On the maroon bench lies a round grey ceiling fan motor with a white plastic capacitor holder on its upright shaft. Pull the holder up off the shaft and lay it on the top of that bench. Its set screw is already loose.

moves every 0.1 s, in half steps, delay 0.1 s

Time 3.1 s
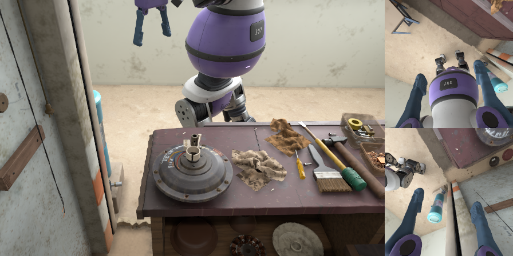C537 R476584470500600500433500426100e550523499 L608561541500600500433500426100e654529603

hold
R502500497
R504500491500502500500
R510500480500504500500
R516502472498506499500
R521504461498508499500
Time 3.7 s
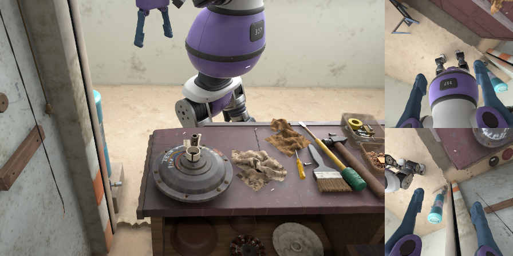C537 R478584466500600500431500428100e551524498 L608561541500600500433500426100e654529603

R526504452498510499496
R531504444496512499500
R533506438496514499500
R537506433497514498500
R537508430497516498495
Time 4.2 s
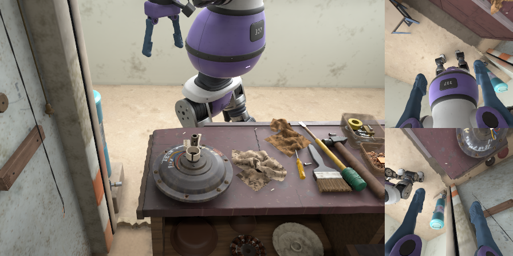C537 R487585450501600497423499437096e553530495 L608561541500600500433500426100e654529603

R535510429495518496500e497516488
R535512429494518498500
R535514426494518498500
R535516426494520498495
R532518429494520498500
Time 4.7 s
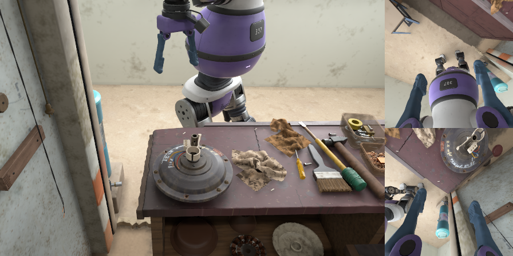C537 R497589430502600493413498451086e551536491 L608561541500600500433500426100e654528603

R528518431494520498500
R523518438495520496500
R523520442495520496496
R521522448494520498500
R517522453494520498497
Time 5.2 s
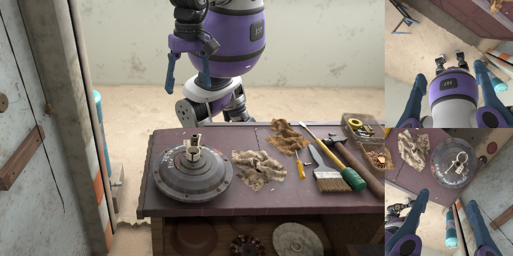C537 R504595413502599489405499469082e547543486 L608561541500600500433500426100e654528603

R514522458494518498500
R511524461496516499500
R508524466496516499500
R507522470494516498497
R505520476497514498500
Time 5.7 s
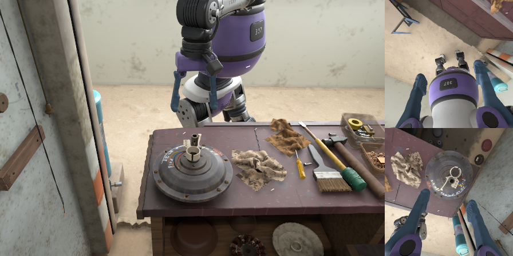C537 R507601403501599485401499486076e543549482 L608561541500600500433500426100e654529603

R504518481497512498500
R502518484497510498500
R501514488497508500500
R502510491497506500500
R502506494498504499500
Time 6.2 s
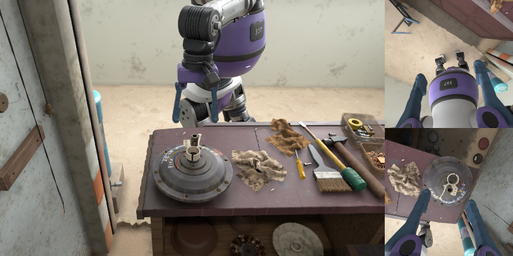C537 R507605399501599483400500495076e541552481 L608561541500600500433500426100e654529603

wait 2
R500500500
hold
R500500500500500500503
R500502500500500500503
R498508499500500500496
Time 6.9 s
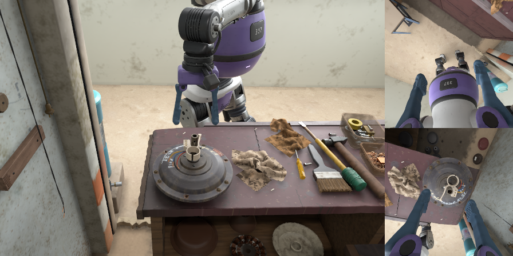C537 R507606398501598483400500495076e540553481 L608561541500600500433500426100e654529603

R500514497
R500520497500502500491
R498526496
R499532494500500500497
R498534493
